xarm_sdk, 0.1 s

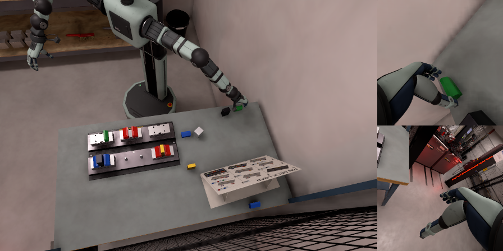R 539 -158 1178, 0 0 -100, 100 0 0, 81, tips 13 -10 103, 18 89 104, 3 90 105, -11 90 102. L -22 773 925, 1 0 -100, 75 -66 1, 71, tips 13 2 105, 17 -81 105, 3 -81 106, -11 -81 103. Base. Camera 788 819 2129, -38 -17 -91, -56 82 8
right.set_servo_cartesian([538.8, -158.4, 1178.1, -179.9, 0.1, 90.0])
right.set_gripper_position(850)
right.move_thumb(12.5, -10.3, 103.3)
right.move_index(17.7, 89.0, 104.3)
right.move_middle(3.3, 89.6, 105.3)
right.move_ring(-10.5, 89.9, 102.2)
left.set_servo_cartesian([-21.5, 772.5, 924.7, 179.4, -0.2, 48.9])
left.set_gripper_position(744)
left.move_thumb(12.7, 2.2, 104.7)
left.move_index(17.3, -80.8, 105.3)
left.move_middle(3.3, -81.1, 105.5)
left.move_ring(-10.9, -80.7, 102.6)
base.move(0.0, 0.0, 0.0)

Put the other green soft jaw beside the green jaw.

right.set_servo_cartesian([539.0, -158.4, 1178.1, -179.9, 0.0, 90.0])
left.set_servo_cartesian([-21.8, 772.9, 914.5, 179.4, -0.1, 49.4])
left.set_gripper_position(741)
left.move_thumb(12.8, 1.9, 104.7)
left.move_index(17.3, -80.7, 105.4)
left.move_middle(3.3, -80.9, 105.5)
left.move_ring(-10.9, -80.6, 102.5)
base.move(-0.1, -0.1, 0.0)
